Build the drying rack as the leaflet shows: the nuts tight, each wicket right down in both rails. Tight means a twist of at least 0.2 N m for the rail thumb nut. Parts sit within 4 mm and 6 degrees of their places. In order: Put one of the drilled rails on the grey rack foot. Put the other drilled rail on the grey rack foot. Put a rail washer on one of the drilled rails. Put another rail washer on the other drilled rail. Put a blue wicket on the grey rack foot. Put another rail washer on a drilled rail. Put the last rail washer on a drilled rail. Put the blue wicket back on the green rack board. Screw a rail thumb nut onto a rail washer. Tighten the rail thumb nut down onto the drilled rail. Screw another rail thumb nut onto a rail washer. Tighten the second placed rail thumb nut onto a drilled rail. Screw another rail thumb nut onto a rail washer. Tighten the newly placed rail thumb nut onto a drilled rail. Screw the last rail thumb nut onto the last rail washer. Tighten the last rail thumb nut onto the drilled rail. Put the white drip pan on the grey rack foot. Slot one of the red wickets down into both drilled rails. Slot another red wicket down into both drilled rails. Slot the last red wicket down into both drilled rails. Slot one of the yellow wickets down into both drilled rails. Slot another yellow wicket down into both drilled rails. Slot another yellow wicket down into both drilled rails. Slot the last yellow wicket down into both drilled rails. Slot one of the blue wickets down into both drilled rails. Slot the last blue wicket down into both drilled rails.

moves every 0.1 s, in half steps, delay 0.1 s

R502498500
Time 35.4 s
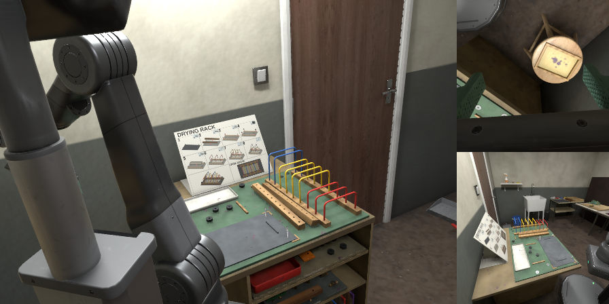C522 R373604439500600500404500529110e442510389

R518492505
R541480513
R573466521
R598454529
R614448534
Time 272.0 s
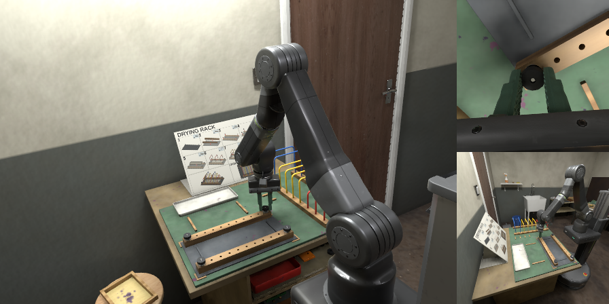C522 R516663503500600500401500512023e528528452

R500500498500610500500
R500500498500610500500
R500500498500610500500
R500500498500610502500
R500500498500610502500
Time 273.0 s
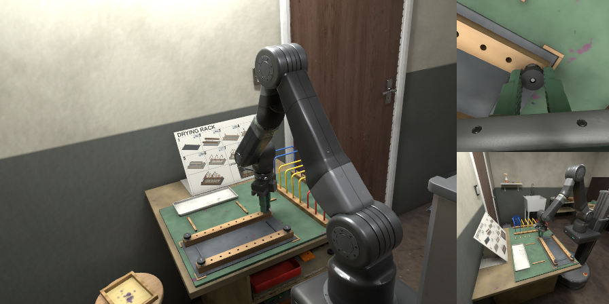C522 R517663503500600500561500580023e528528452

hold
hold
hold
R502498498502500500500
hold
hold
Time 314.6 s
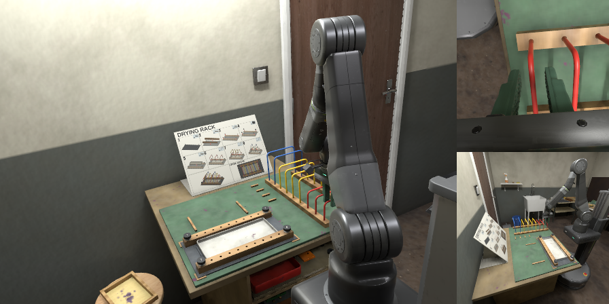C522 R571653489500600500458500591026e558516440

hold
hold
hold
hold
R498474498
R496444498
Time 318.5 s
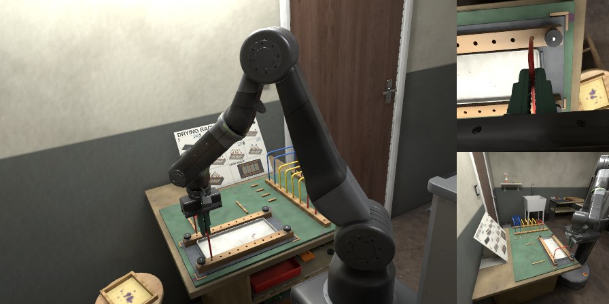C522 R467644448500600501409501458005e518517412

hold
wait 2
R502502500
R500508502500500502500
R500508502
R502506500
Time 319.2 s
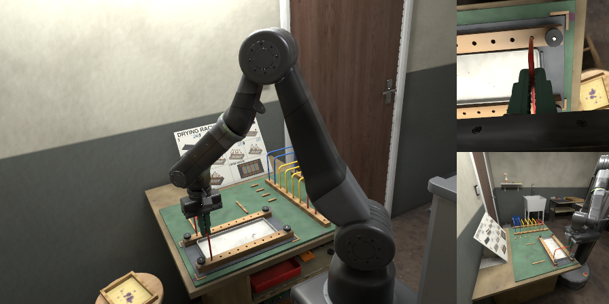C522 R466645449500600500409500458005e517517413

R502506500
R502508500
R502510500
R502510500
R502510500
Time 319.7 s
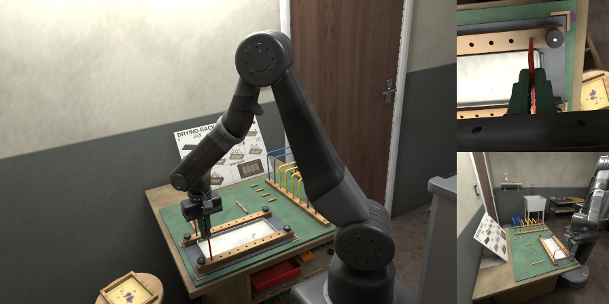C522 R466648449500600500409500459005e516518413

R504510500
R504510498
R502508498
R502508500
R502510500
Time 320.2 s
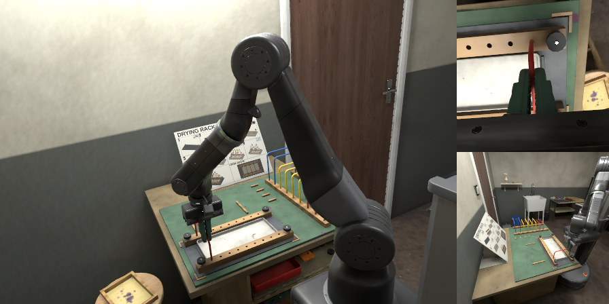C522 R466651449500600500409500458005e514519414

hold
hold
R502498500
hold
hold
hold
R502498500500500500515
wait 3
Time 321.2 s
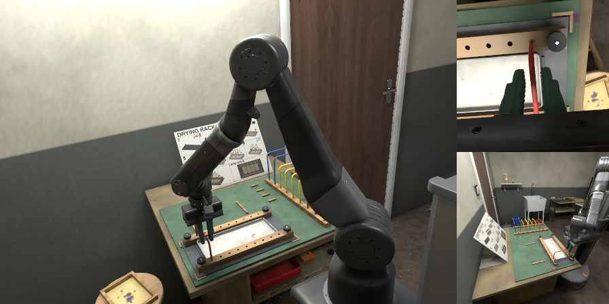C522 R466652449500600500409500459017e513520415

hold
hold
R502472498500504500500
R504440500500510500500
R518410507500522500500
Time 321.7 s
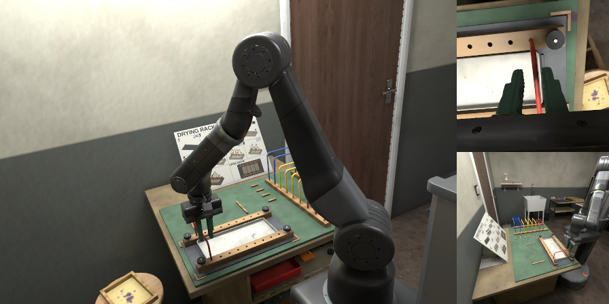C522 R466647449500600500408500461020e514519414

R537394517500532500500
R564404528500540500500
R587430540500544500506
R603462549500544500500
R614486556500542500500
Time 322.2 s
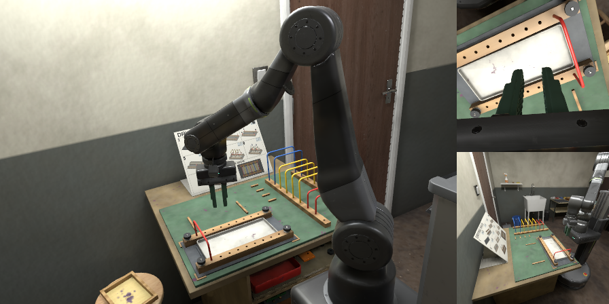C522 R482624456499600501400499494020e537510409

R618496558500540498500
R616500558500540498500
R616502556500540498500
R616502558500540498500
R616502558500540498500
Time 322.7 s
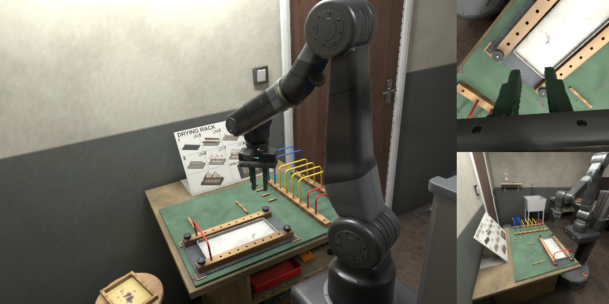C522 R514623472499600500405499532026e550508408

R616502558500538498500
R618502558500538498500
R618504558500540498500
R616510558500542498500
R610522558500544496500
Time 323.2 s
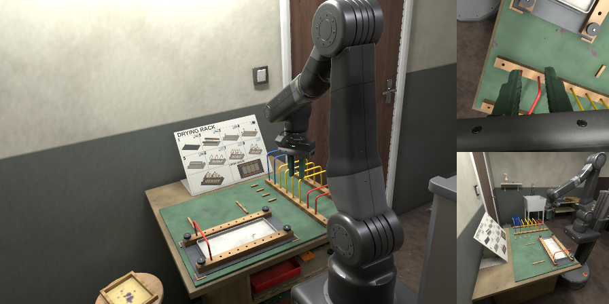C522 R545624489499600500424499565026e555508414

R597548551500548496500
R579572540500550498500
R549576523500538498500
R519564509502524498500
R504536500
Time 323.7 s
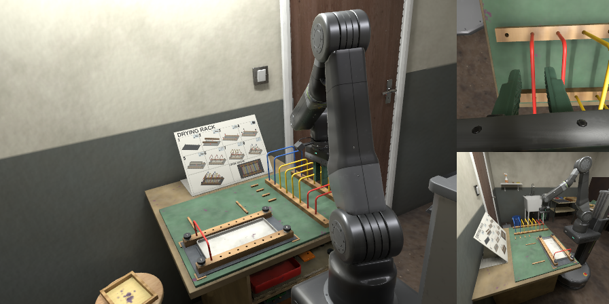C522 R566639499499600499456501590026e557513434

hold
R500500498
R500500500500500500500
hold
R500502498
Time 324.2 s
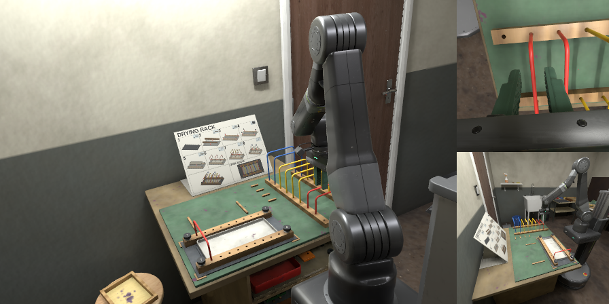C522 R566642499500600500458500591026e557514437

R498520496
R496538496500502498500
R498544498
R500540498
R500528496
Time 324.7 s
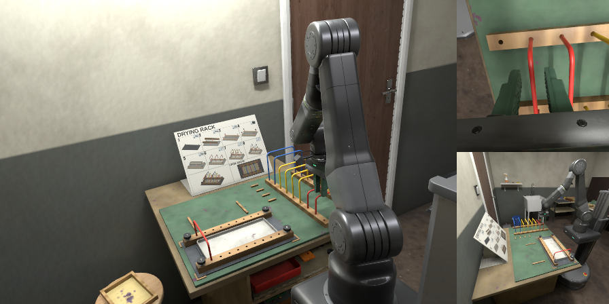C522 R566650499501600499459501591026e556517443

R500512498
R500504498
hold
hold
R500498498500500500474
hold
